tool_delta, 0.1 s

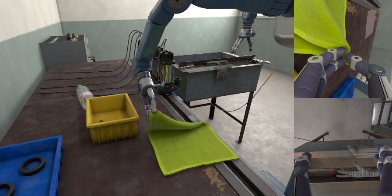R 690 265 1360, 0 100 0, -96 0 -29, 126, tips 0 -75 146, 12 74 147, -12 74 147. L 18 363 646, 20 63 -75, 15 -77 -62, 0, tips 0 12 144, 12 -2 145, -12 -1 147. Camera 511, -1 42 91, 100 2 0

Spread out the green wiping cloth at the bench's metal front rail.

R501500500 L497516550493500500500t500474485i500520488m500523486
